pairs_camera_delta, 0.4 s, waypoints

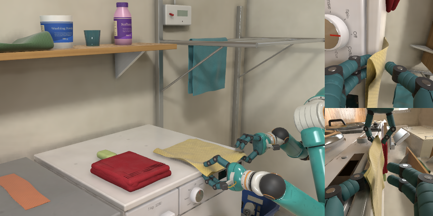R 294 163 1291, -82 20 -54, -7 -96 -26, 23, tips 0 -20 145, 12 21 146, -12 21 146. L 152 207 1149, -69 -7 72, -8 -98 -17, 19, tips 0 19 145, 12 -18 147, -12 -18 147. Camera 1317, 0 -97 -23

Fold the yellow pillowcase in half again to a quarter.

R: position x=+0 y=-7 z=-1 rotation rx=+1.8 ry=+2.4 rz=-2.4 grip=-12 thumb thumb_x=+0 thumb_y=+6 thumb_z=+0 index index_x=+0 index_y=-6 index_z=+0 middle middle_x=+0 middle_y=-6 middle_z=+0 | L: position x=+0 y=-5 z=-2 rotation rx=+0.1 ry=+0.0 rz=+0.0 grip=-15 thumb thumb_x=+0 thumb_y=-8 thumb_z=+0 index index_x=+0 index_y=+8 index_z=+0 middle middle_x=+0 middle_y=+8 middle_z=+0
